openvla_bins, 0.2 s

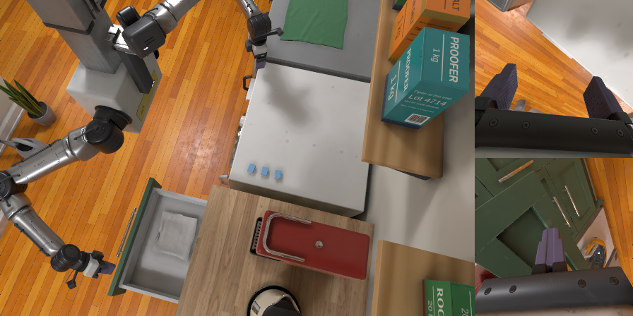R -492 430 1168, 64 45 62, -59 -24 77, 0. L 81 -434 1284, 0 34 94, 27 91 -33, 94. Base. Camera 2036, 0 -33 -94

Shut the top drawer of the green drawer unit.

133 132 138 125 135 128 0 128 128 128 128 128 128 254 128 128 128
